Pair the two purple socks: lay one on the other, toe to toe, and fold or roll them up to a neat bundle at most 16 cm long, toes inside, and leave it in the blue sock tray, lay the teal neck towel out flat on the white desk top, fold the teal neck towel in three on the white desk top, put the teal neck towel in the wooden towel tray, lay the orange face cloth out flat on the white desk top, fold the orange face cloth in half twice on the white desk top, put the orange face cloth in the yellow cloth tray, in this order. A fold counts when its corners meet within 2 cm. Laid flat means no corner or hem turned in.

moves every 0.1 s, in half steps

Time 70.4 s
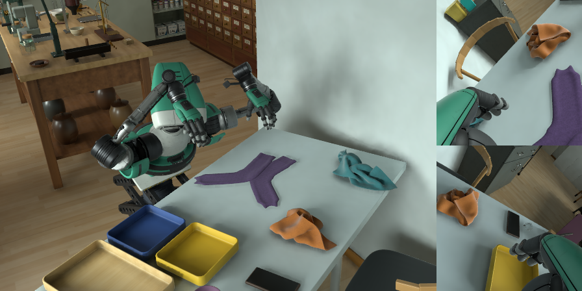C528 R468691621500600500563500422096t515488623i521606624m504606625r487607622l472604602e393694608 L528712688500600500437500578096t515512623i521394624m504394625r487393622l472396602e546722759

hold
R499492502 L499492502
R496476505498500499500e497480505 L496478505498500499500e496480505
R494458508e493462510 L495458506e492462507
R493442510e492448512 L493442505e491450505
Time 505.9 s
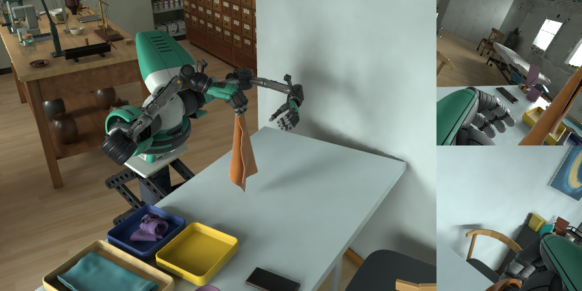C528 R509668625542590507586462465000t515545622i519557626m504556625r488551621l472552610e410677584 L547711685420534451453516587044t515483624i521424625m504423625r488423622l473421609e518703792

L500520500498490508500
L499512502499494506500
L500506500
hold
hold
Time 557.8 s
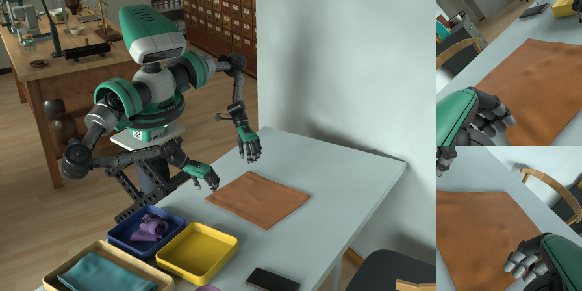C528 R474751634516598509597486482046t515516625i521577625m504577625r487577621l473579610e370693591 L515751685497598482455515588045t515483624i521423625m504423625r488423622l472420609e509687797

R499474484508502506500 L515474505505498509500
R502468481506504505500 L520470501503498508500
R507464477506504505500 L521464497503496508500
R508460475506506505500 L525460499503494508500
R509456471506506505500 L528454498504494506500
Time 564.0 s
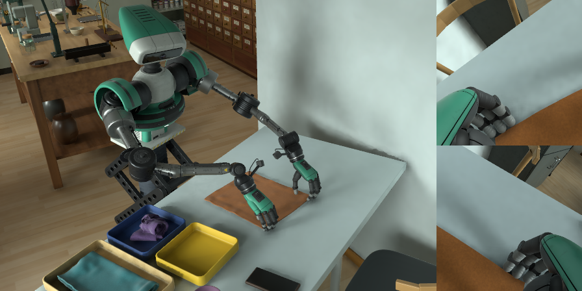C528 R527766594505599512570505429045t515516625i521577625m504577625r487577621l473579610e423704599 L567766633488599494425495566045t515483624i521423625m504423625r488423622l472420609e519710729

R499506502t500502500i500498500m500499501r500498500l500498500 L497506501t501497500i500501500r500505500l500505500
R498506504 L496506503t501492499i500503500m500501500r500506500l500506500
R496506505t500503500i500499500r500496500l500496500 L496506505t501484497i500507499m500503499
R496506505t501511499i500496500m500498500r500495500l500495500 L496508505t502476495i500512498m500507499
R496506505t502520496i500491499m500495499 L496506505t502475493i500513497m500508499r500502500l500502500
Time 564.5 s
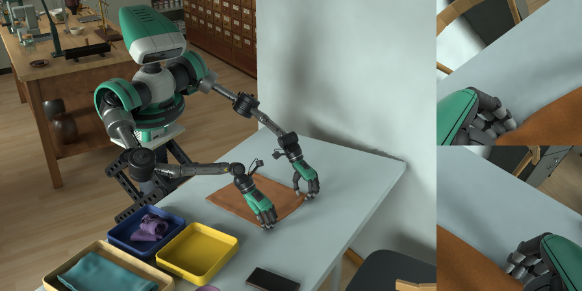C528 R527766595505599511570504429037t515523624i521574625m504576625r487573622l473575610e422704599 L566767633488599494425495566020t516465621i521432624m504428624r488428622l472426609e519711729

R496506505t503529491i499485497m500492498r500496500l500497500 L496504505i500511498m500508500r500503500l500504500
R494506504t502525491i499486496m500491498r500496500l500496500 L495506506t501489497i500508499m500507500r500506500l500506500
R494504504t501515495i500490498m500493500r500495500l500495500 L495506506t500499501i500504500r500507500l500506500
R494504504i500494499m500495500r500495500l500494500 L495506506t499501501m500504500r500507500l500505500
R496504505t500504499m500496500r500495500l500495500 L495506506t499503502i500503500r500506500l500505500
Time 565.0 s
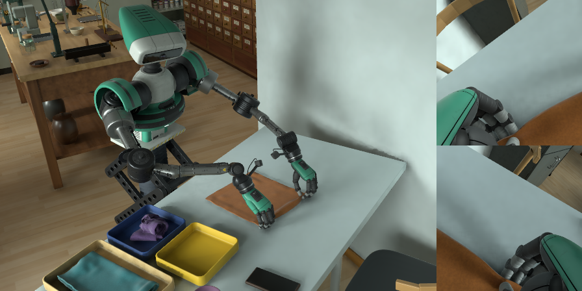C528 R526767596505599512570505429004t517545619i521562624m504565623r488566621l473568610e422704599 L565767634489599494425495566004t517456619i521438624m504436624r488436622l472434609e519711731

R496504505t500506498i500492498m500496499r500495500l500495500 L496506505t499503502
R496504505t500504500i500494499m500497500 L494506504t499503502l500503500
R494506504t500508498i500491498m500496500 L493506505t500495499i500505499m500503500r500502500l500502500
R494506504r500498500l500498500 Lr500502500l500502500
R494506504t500511495i499488496m500495499r500497500l500498500 L495506506t501487495i499508498m500505500l500502500
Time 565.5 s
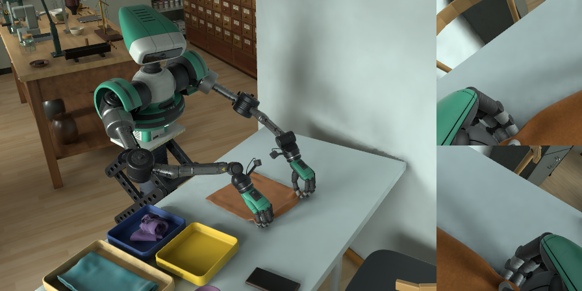C528 R525767597505599512570505429002t518546620i521563625m504563624r488561621l473563610e421705598 L564767635488599494425495566003t516458621i521440624m504438624r488440621l472438609e519712732

R496506505m500495499l500497500 L495508506t501487494i499509497m500505499r500502500l500502500
R496508505t500512495i499487496m500495499 L495508506t502484493i499511497m500506499r500502500l500502500
R493508505i500486496m500495499 L496508505m500506498r500502500l500502500
R493506505t501513494r500499500 L495508506t502483492i500511496
R494508504i500485495m500494498l500499500 L495508506i500512496m500506498r500502500l500502500
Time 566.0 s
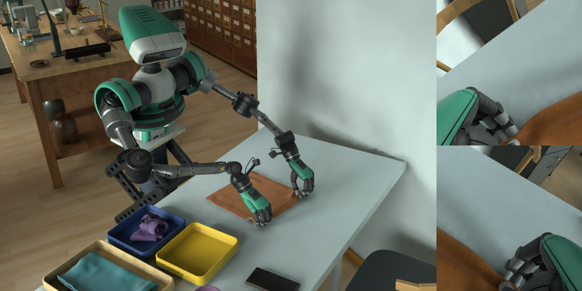C528 R524767598505599512570505429001t517546620i521562625m504561624r488559621l473561610e420705598 L563767635489599494425495566002t516457621i521441624m504440624r488442621l472441609e519712733

R496508503t501514494r500498500 Lt502482492
R496508503
Rl500499500 L498508504i499513496m501507498
R497506501i499484495m501494498 Lr500501500
Ll500501500
Rt501514493 Lt502481491i500514495m500507498r500501500
Rt501515493m500494498r500499500l499499500 Lr500501500
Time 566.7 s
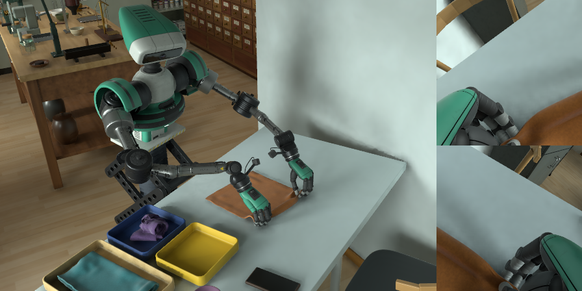C528 R524767598505599512570505429001t517546620i520562625m505561624r488557621l473559610e420705598 L563767636488599494425495566001t516457622i521441625m504441625r488445622l472443609e519712734

Ll500501500
R499508502
Rm500493498 Lt502480491m501507497
hold
R497508501r500499500 L498508504r500501500
R496504503i500483494l500499500 L498504504
R494500504t501516492 L497500505m500508497
R492494507 L494496508500500500500
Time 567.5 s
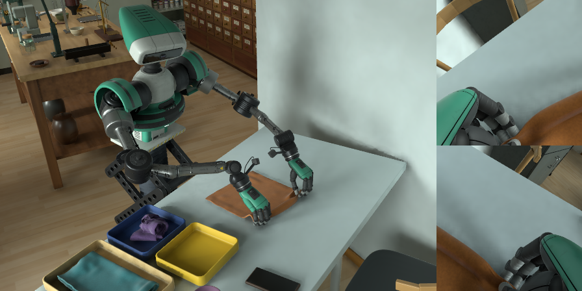C528 R523766599505599512570505429000t517546620i520562625m504560625r488556621l472558610e419705598 L563766636488599494425495566001t516457622i521441625m504441625r488446622l472444609e519712735

R491488509 L491488509i499515495
R490482511500498500500t501513494i500485495m500494497 L490482511500502500500t501483492i499513495m500507497l500501500
R488478512t500506498i500489497m500497498 L490476511t500490496i499509497m500505498
R487476514t499502500i500491498m500498499 L488478512500502500500t500494498i500507498m500504499r500501500
R484474515 L486476511498502499500
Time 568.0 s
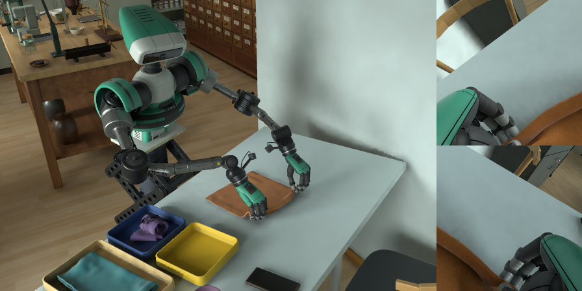C528 R520762602505599512571505429002t517544621i520562626m504560625r488555621l472557609e417704596 L560762639489599494426496567002t516458622i521441625m504441625r488446622l472445609e520712739

R483470516499500497500i500491497m501497499r500499500 L485470517498502499500
R480464519t499505499l500499500 L481464520498504499500
R475458524497500496500 L478460523499504497500t500492497
R472454526496500498500 L475458524497504496500t500489496i499508497m500505498
R469458527496500498500t500508497i500489497m500496498 L472458526496504498500t500492497i499507497m500504498
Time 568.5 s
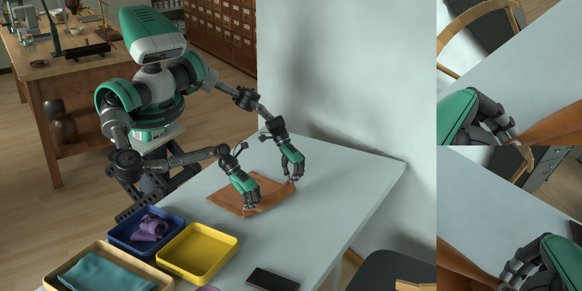C528 R514752607507599510571502429002t517544622i521562626m505560625r488555621l472557609e412702594 L555752644491599492428499569002t516458623i521441625m504441625r488447622l472445609e521711747

R470462530t500510496i500488496m500495498e481484489 L470462530t500489496i499508497m500505498
R470470530t500513494i499486495m500494497 L468470529500502500500t501487495i500510497
R469476532t500516492i499485494m500493497r500499500l500499500 L470474530t501484493i500512496m501506497
R467482531t499508496i499489496m500495498 L469480532t501482492i500513495m501507497
R468482533t499505498i500491497m500496499 L469480532t501484493i499511495m501506497l500501500
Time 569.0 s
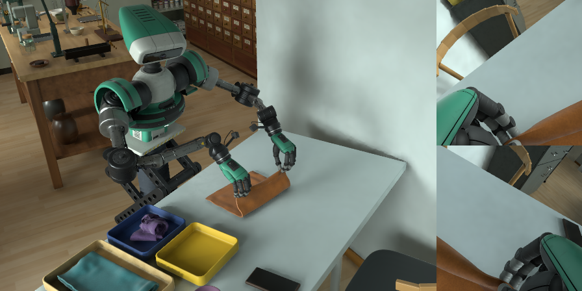C528 R507745615508599509571501429001t517544622i520561626m504559625r488554621l472556609e407700592 L548745652491599491429500570001t517458623i522442625m504441625r488447622l472445609e522709756

R468486533 L467486531t501482492i499513495m500507497
R467492531 L470490530t501479491i499514495m500508497
R471500528 L473496527t500486495i499511497m500506498e499490529
R474504525 L475504524t500493498i499507498m500504499
R475510524 L479510521t500492497i499508497m500505498r500501500
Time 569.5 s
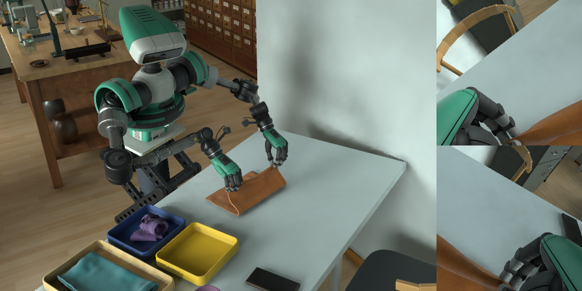C528 R499744622508599509571501429001t517544622i521561626m504559625r488554621l472556609e404700591 L540744658491599491429500570002t516458623i521441626m504441626r488447622l472445609e521707764

R477516520e489502499 L479518521i500509497l500501500
R479522521 L481522520
R482524518 L483526516r500501500
R489518513 L491518509
hold
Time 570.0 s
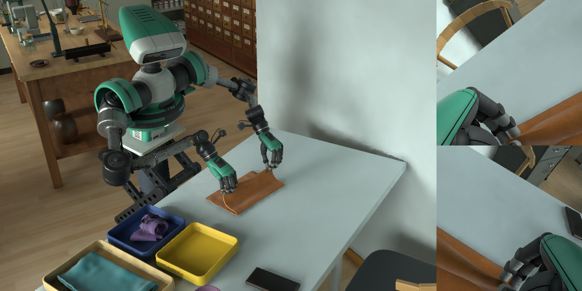C528 R495749626508599509571501429001t517544622i521561626m504559625r488554621l472556609e402702591 L537749662491599492429500570002t517458623i522441626m504442626r488448622l472446609e519708769

R500500500 L500500500
hold
hold
R496506505 L496506505
R492514507499498497500 L489514508
R490520511 L487520509
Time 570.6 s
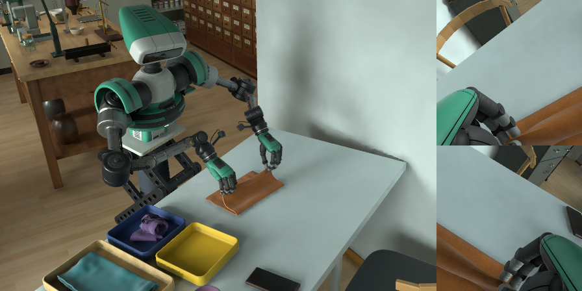C528 R494751627508599509571500430001t517544622i521561626m504559625r488554621l472556609e401703592 L536751663491599492429499570002t517458623i522441626m504442626r488448622l472446609e519708770

R490518511 L488518507
R490516511 L490518506498500499500
R488518510 L490518506
R488520510 L489520508
R488520510 L489518508
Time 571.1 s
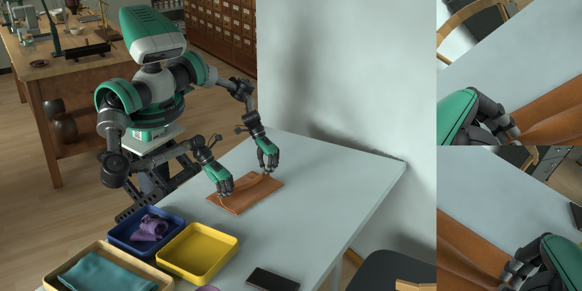C528 R492756629509599509571500430001t517544622i521561626m504559625r488554621l472556609e400705592 L533756665491599491429500570002t517458623i522441626m504442626r488448622l472446609e517709772

R491518509 L490518511
R491518509 L490518511
R493518510 L491518509
R493516510 L491518509
R495510506
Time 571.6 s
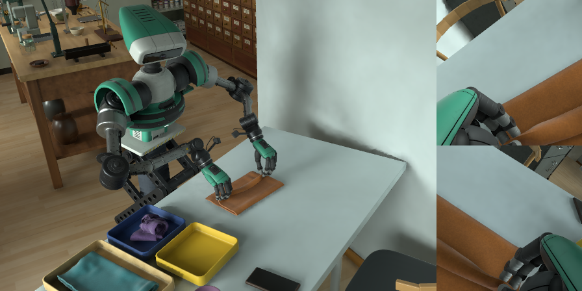C528 R490760631509599509571500430001t517544622i521561626m504559625r488554621l472556609e399707593 L531760667491599491429500570002t517458623i522441626m504442626r488448622l472446609e515710774

R496504503 L498504504
hold
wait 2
R496500503 L496500503
R492500507 L494500508
R490500511e501496498 L490500511
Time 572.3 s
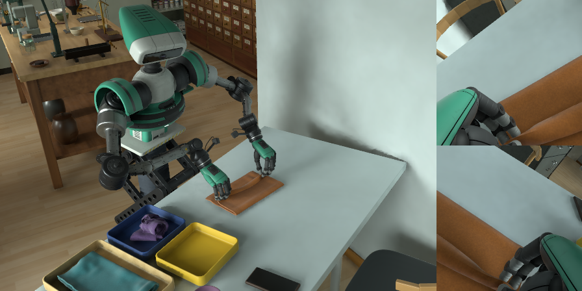C528 R489760632509599509571500430001t517544622i521561626m504559625r488554621l472556609e398707594 L530761668491599491429500570002t517458623i522441626m504442626r488448622l472446609e515710775

R491500509 L490500511
R492500507 L490500511
R491502509 L492502512
R490500511 L491502509
R490500511 L491502509502502501500
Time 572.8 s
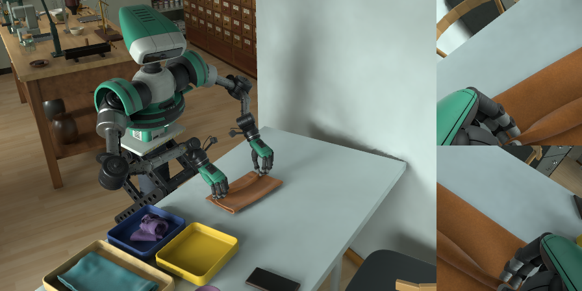C528 R487761635509599509571500430001t517544622i521561626m504559625r488554621l472556609e398707594 L528761671491599491429500570002t517458623i522441626m504442626r488448622l472446609e514709778

L495502506
hold
hold
hold
R497500501498500499500 L496498503
R494500504 L494498504
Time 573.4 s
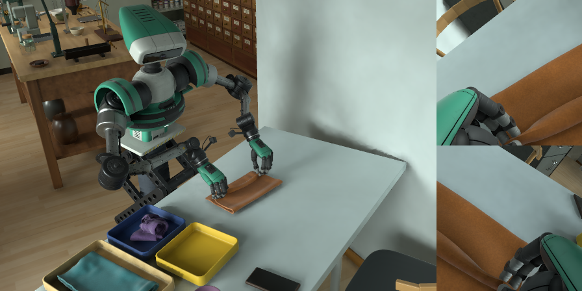C528 R486761635509599509571500430001t517544622i521561626m504559625r488554621l472556609e398708594 L527761671491599492429499571002t517458623i522441626m504442626r488448622l472446609e514708779

R493502505 L493498505498498499500
R494500504 L493498505
R494500504 L495498506
R495500502 L495500506
R494502504 L493500505
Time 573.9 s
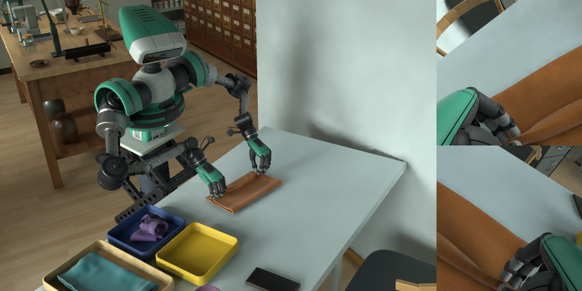C528 R485761636509599508571499430001t517544622i521561626m504559625r488554621l472556609e397708594 L526761673492599491429500570002t517458623i522441626m504442626r488448622l472446609e514708780

R494502504 L493500505
hold
hold
hold
R499500502499502502500t499505499m500497499 Lt499494498i499507498m501504498
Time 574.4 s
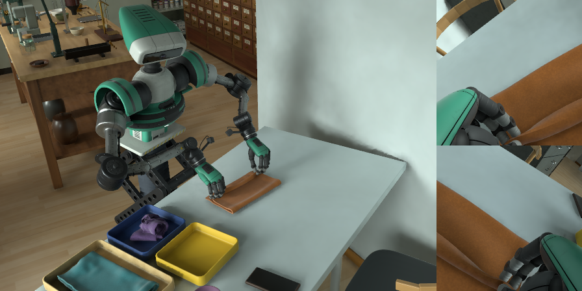C528 R484761637509599508571499430002t517544622i521561626m504559625r488554621l472556609e397708594 L525761674491599491429500570002t517458623i522441626m504442626r488448622l472446609e513707781

R496500503t499504499i500492498 L497498501t499495498i499506498
R496500505t499501500i500493498m500498499r500501500l500502500 L496498503t499498499i499505498m500503498r500498500l500498500
R496500505t498494501i500497499m500500499r500505500l500505500 L496500505t499503500i500501499m500500499r500494500l500494500
R496498505t498490502i500500499m500502500r500508500l501506500 L496500503t499508501i500497500m500497500r500492500l500491500
R496498505t498491502m500502500r500506500l500506500 L496500503t499507501i500498500m500498500r500493500l500494500
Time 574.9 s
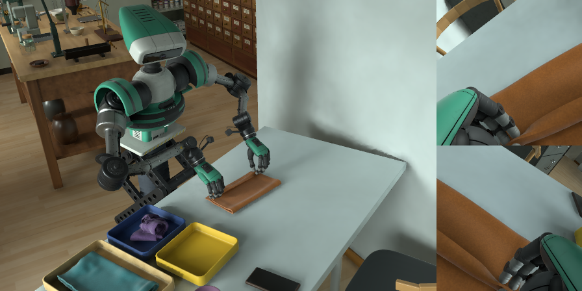C528 R483761638508599508571500429008t516537624i521560625m504560625r488559621l473561609e397709594 L524761674491599491429500570008t516464624i521441625m504440625r488442622l472440609e513707781

R496498505t499489501i500506500m500506500r500508500l500507500 L496500503t499511501i500493500m500493500r500491500l500493500
R495500506t500496500i500502500m500502500r500503500l500504500 L496500505t500504501i500498500m500498500r500496500l500497500
R495498506t500493500i500507500m500506500r500507500l500507500 L496498505t500507500i500493500m500493500r500492500l500492500
R495498506t500498500i500502500m500502500r500502500l500502500 L495498506t500502500i500498500m500498500r500498500l500497500
R496498505t500493500i500507500m500507500r500507500l500507500 L493498505t500507500i500493500m500493500r500493500l500492500
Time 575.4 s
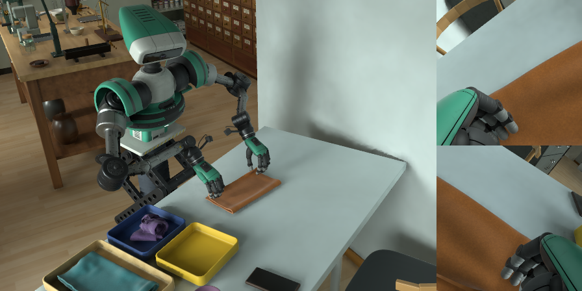C528 R482761639508599508571500429023t515528624i521566625m504566625r488567621l473568610e397709594 L523761675491599491429500570023t515472624i521434625m504434625r488434622l472432609e513707782

R494498504502500501500t500498500i500502500m500502500r500502500l500502500 L493498505t500502500i500499500m500499500r500499500l500498500
R493498505t500493500i500507500m500507500r500507500l500507500 L495496506t500506500i500494500m500494500r500493500l500493500
R492496507t500498500i500502500m500502500r500502500l500502500 L494496508t500501500i500499500m500499500r500499500l500499500
R491496509500498500500t500493500i500507500m500507500r500507500l500507500 L491494509t500507500i500493500m500493500r500493500l500493500
R488494510502498501500t500498500i500502500m500501500r500501500l500502500 L488492512t500502500i500498500m500498500r500499500l500499500
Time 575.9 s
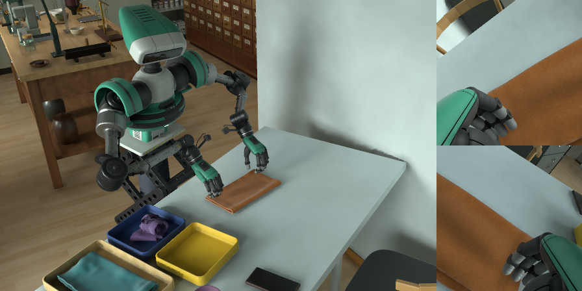C528 R480761641508599509571500430037t515521624i521573625m504573625r488574621l473576610e396709594 L521760677491599491429500570036t515479624i521428625m504428625r488427622l472425610e512705784

R488490512503496504500t500493500i500507500m500507500r500506500l500507500 L487488514t500507500i500493500m500493500r500493500l500493500
R488486512505494504500t500498500i500501500m500501500r500501500l500501500 L486486515t500502500i500499500m500499500r500499500l500499500
R490482511505492504500t500495500i500505500m500505500r500505500l500505500 L489484513t500506500i500494500m500494500r500494500l500494500
R492480507503490504500 L493482510
R498476504503488504500e501480489 L495476506
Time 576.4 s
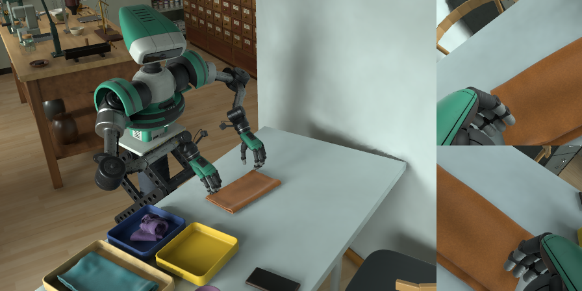C528 R477757643504599512575505434048t515515624i521579625m504579625r487579621l473582610e395708593 L519756680492599491429500570049t515485624i521421625m504421625r488421622l472418610e512702787

R503472499503488504500i500501500l500500499 L496470505t500501500i500499500m500499500r500499500l500499500
R507468495503486504500 L499464506
R509462491503484504500t501500500i500499500m500499500r500499500 L502458505t500499500i500501500m500501500r500501500l500501500
R513454486503482504500 L503452504
R516452485502482501500 L503452504e510474503
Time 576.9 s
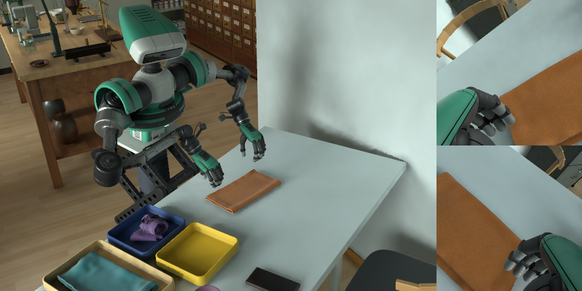C528 R479747641499599514583508445049t515515624i521579625m504579625r488579621l473581609e395702591 L519746681492599491429500570049t515485624i521421625m504421625r488421622l472419610e513698789

R512466490502488501500 L501466503
hold
R502498501
hold
hold
hold
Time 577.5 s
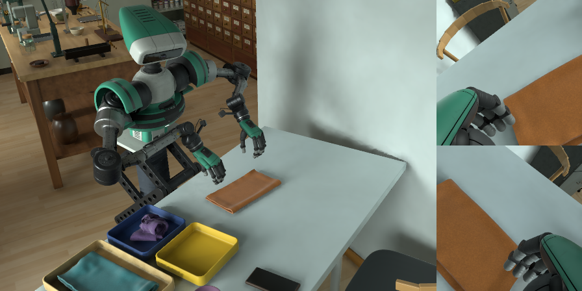C528 R480744641499599515585509448049t515515624i521579625m504578625r488579621l473581609e395699590 L519744682491599491429500570048t515485624i521421625m504421625r488421622l472419610e514695789

R517494497498486499500 L504496500501512498500
R535488492497474501500r500501500 L508494502499524497500t500501500
R546486491497468501500m500501500 L512494503497530496500
R546488493497468501500 L511498505497530496500
R544490497498468499500e525486499 L509498504500530496500
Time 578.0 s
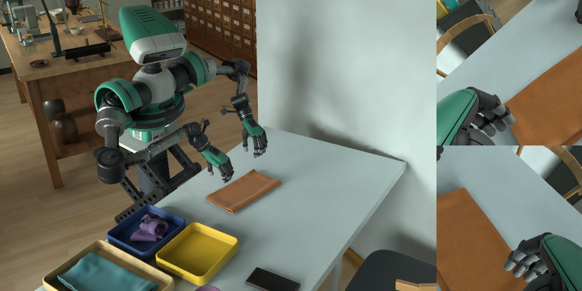C528 R488742639495599512594509466049t515515624i521579625m504579625r487579621l473581609e399698589 L521743682492599492443502582049t515485624i521421625m504421625r488421622l472419610e513691792

R543490499498470499500 L507498503498530495500i500499500r500499500l500499500
R544490501498470499500 L508500502497530496500
R543492503498470499500 L506500501497530496500
R544492506498470499500 L507498499497532496500
R542494505498470499500 L505498498497532496500
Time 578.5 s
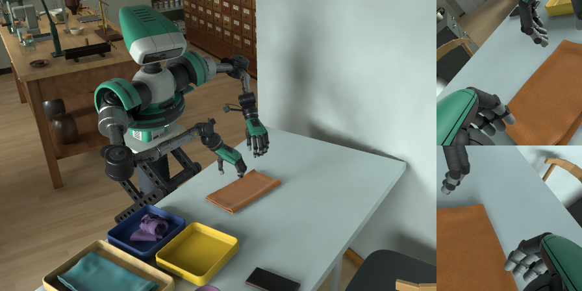C528 R499740639492599509599509492049t515515624i521579625m504579625r487580621l473581609e407696590 L522743682494600492467505594049t515485624i521421625m504421625r488420622l472418610e513688794

R541496507496472498500 L507500499497532496500
R539498508496472498500 L504500500499530497500
R539500512497472501500 L503500499497532496500
R540500513497470501500 L503500499496534498500
R544504519496470500500 L502502496496536498500
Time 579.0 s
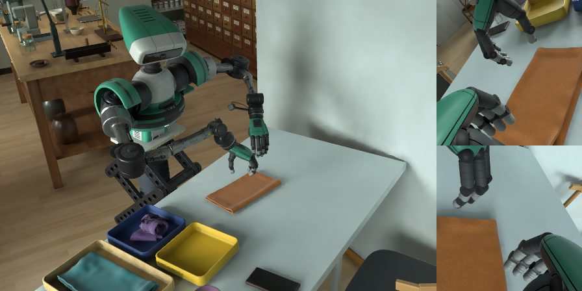C528 R509740641490599504598509517049t515515624i521579625m504579625r487580621l473581609e417695593 L524743682494599492494508600049t515485624i521421625m504421625r488420622l472418610e513688793

R546504520496470498500 L503502495497536496500
R549506524496468498500 L503504495495536496500
R548506525496468498500 L503506495495536496500
R546508529496470500500e552494530 L501508494496538498500
R544508528496470500500 L501510494496538498500
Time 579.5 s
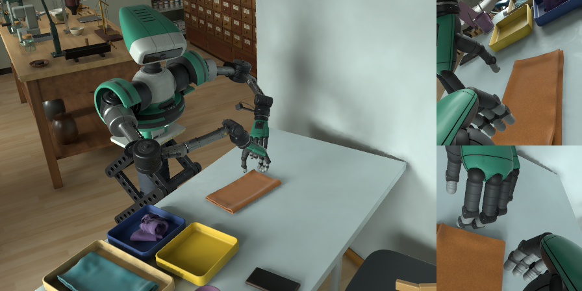C528 R521742647490599498590510542049t515515624i521579625m504579625r487580621l473581609e429695599 L524744681494599490526511596049t515485624i521421625m504421625r488420622l472418610e515693789

R542510527496472500500 L501510494496536498500
R540512528496474498500 L501512494496532498500
R537512529498476499500 L501510494496530498500
R533512527498478499500 L500510496496528498500
R529512523498484499500 L499510497498524499500
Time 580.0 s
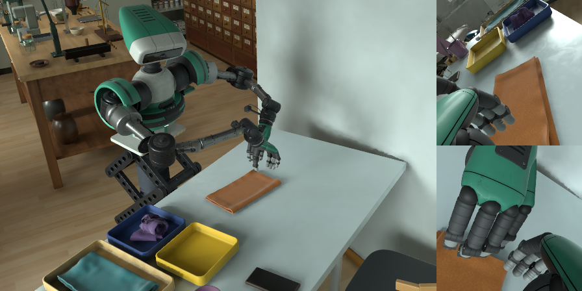C528 R531745654490599493578512561049t515515624i521579625m504579625r487580621l473581609e441695608 L524747679493599489552513585049t515485624i521421625m504421625r488420622l472418610e517699782

R526514519498488499500 L499512497498520499500
R523516516498490499500 L497514496497518501500
R520518514501490498500 L499516497499516502500
R516520512501492498500 L498520499499514502500
R514524511500494500500 L497520496500512500500
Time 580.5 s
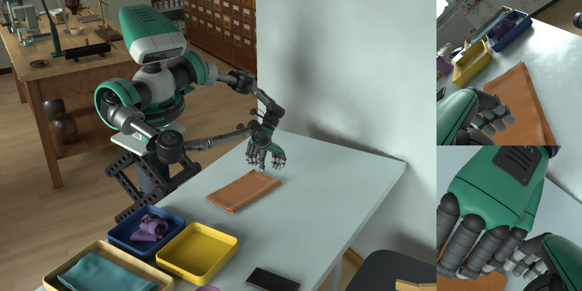C528 R537749658491599492572512568049t515515624i521579625m504579625r487580621l473581609e446697615 L524751678490599489564515575049t515485624i521421625m504421625r488420622l472418610e518702778

R512526512500496500500 L497524496500510500500
R511530510500496500500 L499524497500508500500
R509530509 L498526499499506502500
R509530509498498499500 L498524499500506500500
R505518507 L498516499
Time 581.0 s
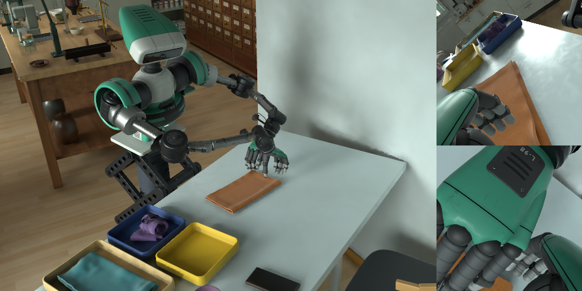C528 R539756660491599491570512570049t515515624i521579625m504579625r487580621l473581609e449699621 L524756678489599489569516571049t515485624i521421625m504421625r488420622l472418610e518706775

R501508503
hold
hold
hold
R500510500 L499510497497500501500e502498501
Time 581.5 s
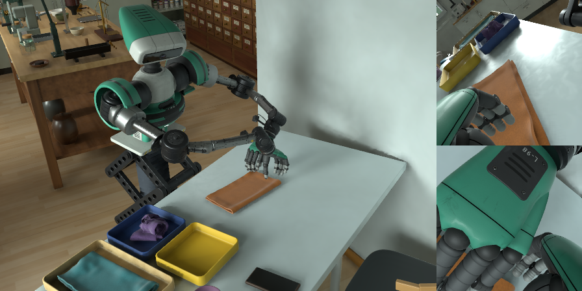C528 R540758661492599491570512570049t515515624i521579625m504579625r487580621l473581609e449700621 L524758678489599489570515570049t515485624i521421625m504421625r488420622l472418610e518706774

R500520500499500502500 L497520496496500503500
R500528500498500504500 L497528496496498505500
R502524501 L497526496496500505500
R500516500499500502500 L499518497496500503500
hold
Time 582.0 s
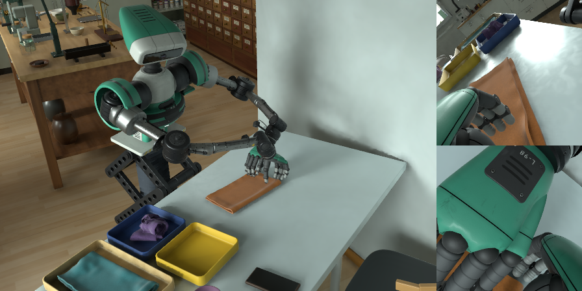C528 R540763661490599490570514570049t515515624i521579625m504579625r487580621l473581609e450701623 L523763677486598486569520570049t515485624i521421625m504421625r488420622l472418610e517708773

hold
R499498502
hold
R500500500
R500502500 L498502499
R500504500 L498504499
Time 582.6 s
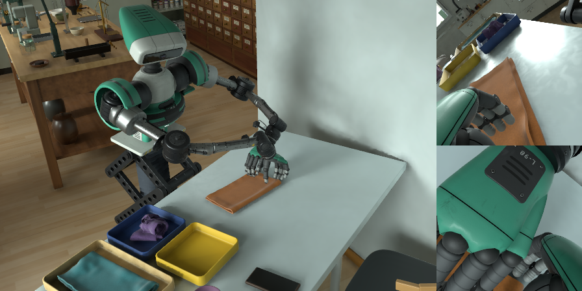C528 R540763661490599490570514570049t515515624i521579625m504579625r487580621l473581609e450701624 L523763677486598486569520570049t515485624i521421625m504421625r488420622l472418610e517708773

R500506500 L498506499
R498506499 L498506499
R498506499 L498506499
R498506499 L498506499
R498506499 L500506500
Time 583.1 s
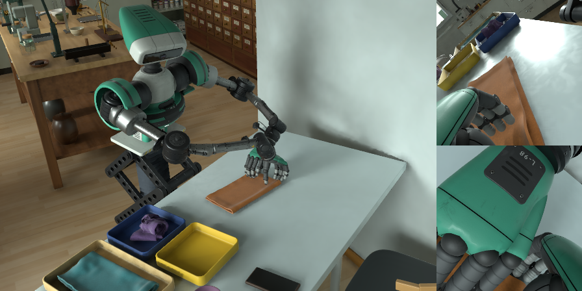C528 R539765661490599490570514570049t515515624i521579625m504579625r487580621l473581609e450702624 L523765676486598486569520570049t515485624i521421625m504421625r488420622l472418610e517709773

R498506499 L499506502
R499506497
R499506497t500503500i500499500m500499500r500495500l500495500 L498504499t501498500i500501500m500501500r500505500l500504500
R499506497497500501500t500508499i500496500m500498500r500494500 L496504498499500502500t501493500i500504500m500502500r500506500l500507500
R495506496496500503500t501517497i500492499m500496499l500495500 L495504496498500504500t501486498i500507499m500504499
